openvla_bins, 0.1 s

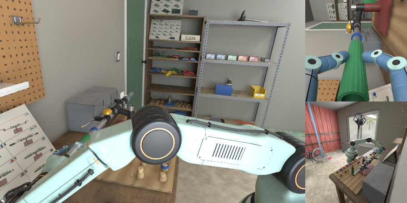R -253 161 658, 17 -34 92, -54 75 38, 25, tips 0 -21 146, 16 9 146, -19 11 146. Base. Camera 1410, 5 -94 -34

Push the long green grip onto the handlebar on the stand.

128 128 129 128 128 128 19 128 128 128 128 128 128 128 128 128 128 128 128
